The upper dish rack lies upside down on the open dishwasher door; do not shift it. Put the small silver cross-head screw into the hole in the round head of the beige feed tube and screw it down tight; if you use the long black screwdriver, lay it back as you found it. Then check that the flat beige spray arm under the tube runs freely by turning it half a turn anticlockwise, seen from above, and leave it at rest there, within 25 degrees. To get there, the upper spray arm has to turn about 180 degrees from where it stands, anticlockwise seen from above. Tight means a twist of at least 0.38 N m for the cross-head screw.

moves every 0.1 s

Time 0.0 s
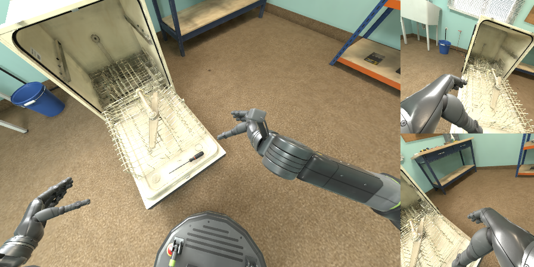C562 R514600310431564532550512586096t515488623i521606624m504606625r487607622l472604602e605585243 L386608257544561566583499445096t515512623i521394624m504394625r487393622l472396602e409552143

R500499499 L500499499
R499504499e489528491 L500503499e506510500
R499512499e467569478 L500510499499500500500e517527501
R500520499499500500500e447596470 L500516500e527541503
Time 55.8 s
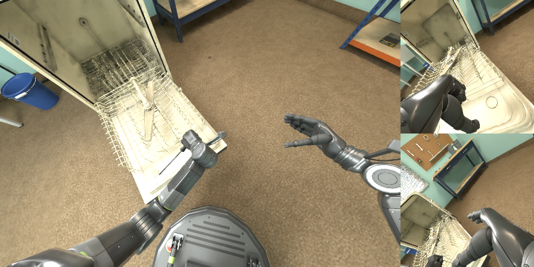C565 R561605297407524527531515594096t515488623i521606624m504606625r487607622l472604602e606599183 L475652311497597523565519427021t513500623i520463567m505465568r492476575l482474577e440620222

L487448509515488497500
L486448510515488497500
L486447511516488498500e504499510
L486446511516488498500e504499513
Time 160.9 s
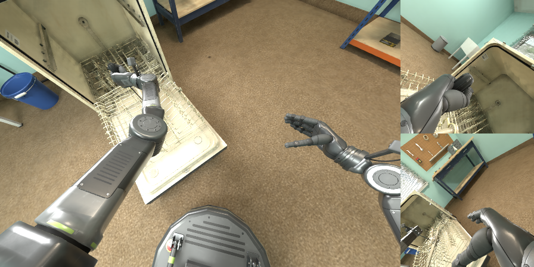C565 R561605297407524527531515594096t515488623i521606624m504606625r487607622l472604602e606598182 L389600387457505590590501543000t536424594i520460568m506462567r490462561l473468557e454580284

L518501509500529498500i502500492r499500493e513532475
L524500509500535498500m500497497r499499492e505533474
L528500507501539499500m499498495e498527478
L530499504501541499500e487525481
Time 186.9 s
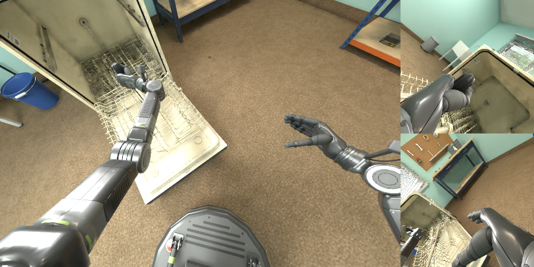C565 R561605297407524527531515594096t515488623i521606624m504606625r487607622l472604602e606598182 L397597384460494592591508540000t537424593i520460567m506462566r489461563l472467556e435594274

hold
hold
L500501499
L501503499500502500500
L506504501500514499500
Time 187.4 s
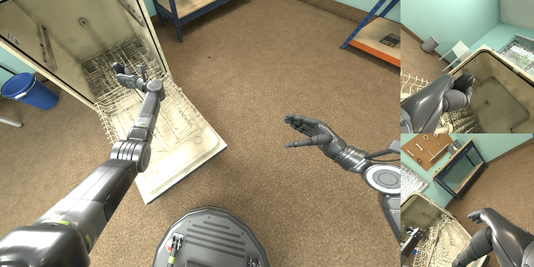C565 R561605297407524527531515594096t515488623i521606624m504606625r487607622l472604602e606598182 L397597384461494592591509540000t537424593i520460567m506462566r489461563l472467556e435594274

L510504502500528499500e471527467
L514504501501535499500e460527461
L517503499501537500500
L518503497501538500500
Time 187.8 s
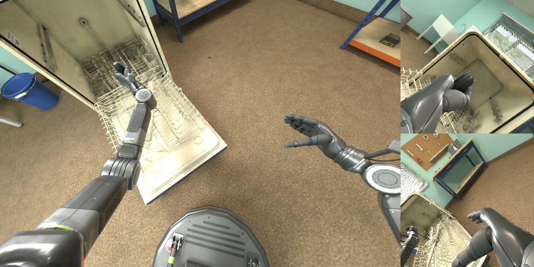C565 R561605297407524527531515594096t515488623i521606624m504606625r487607622l472604602e606598183 L404597386502495600600508499000t537424593i520460567m507462566r489461563l472467556e422604261

L517502495501538500500
L514502493501532500500
L510502493501525500500e468490489
L509502493501522500500e468484495
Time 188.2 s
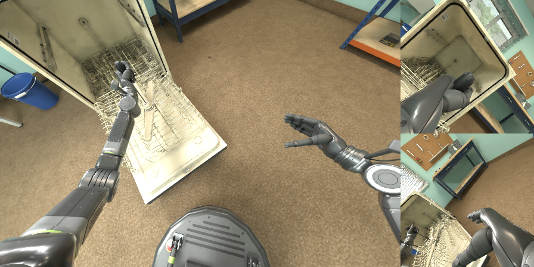C565 R561605297407524527531515594096t515488623i521606624m504606625r487607622l472604602e606598183 L411597384544494590590509457000t537424593i520460567m507462565r489461563l472467556e407602254

L509502494501521499500e459472501
L509502492500521499500e453460507
L508503491501521500500e456453511
L507503490501522500500
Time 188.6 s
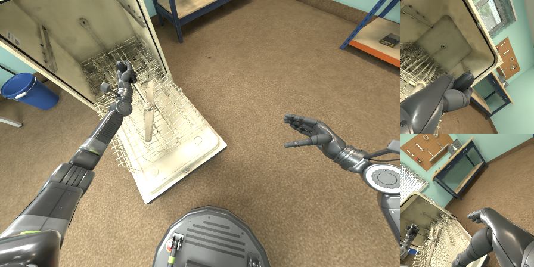C565 R561605297407524527531515594096t515488623i521606624m504606625r487607622l472604602e606599183 L416598382567494574574509433000t537424593i520460567m507462566r489461563l472467556e391589256

L506503489501524499500
L506503488500527499500
L505503486500529499500
L504504486500529500500
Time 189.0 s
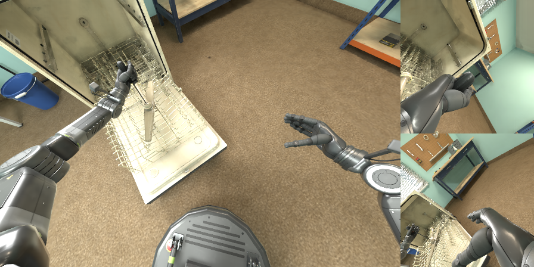C565 R561605297407524527531515594096t515488623i521606624m504606625r487607622l472604602e606598183 L419597377588494548548508413000t537424593i520459568m507462566r489461563l472467556e385573263

L503504486500529500500
L503504487500525500500i500498496m499497498r501502495
L502502491500516500500i500499494m498496498
L501501494i500500493m497496498r502501494
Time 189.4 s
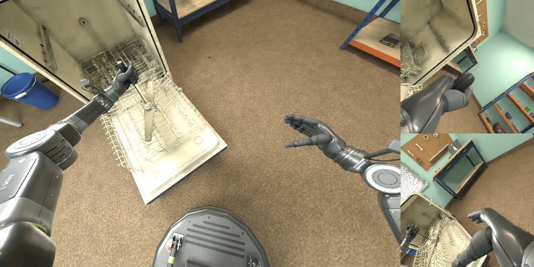C565 R561605297407524527531515594096t515488623i521606624m504606625r487607622l472604602e606598183 L421598372598494519519508402000t537423593i520459568m506462567r490463562l472468556e392571272

L500500496m497497497r502499492
L499499498501497500500i501500492
L497499503501487500500m499498495r500498493
L496499507501479500500
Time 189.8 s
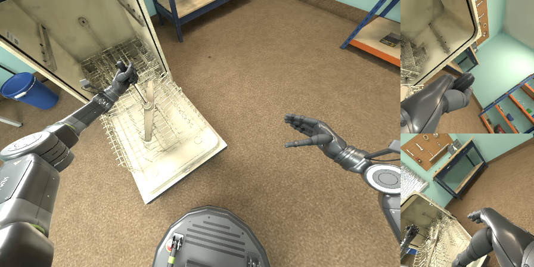C565 R561605297407524527531515594096t515488623i521606624m504606625r487607622l472604602e606598182 L421597373596494526526508404000t537423593i520459568m504461567r492464556l472468556e388570268

L495499509501474500500
L494499510501473500500
L494499510500473500500
L494499508500476500500e512535483
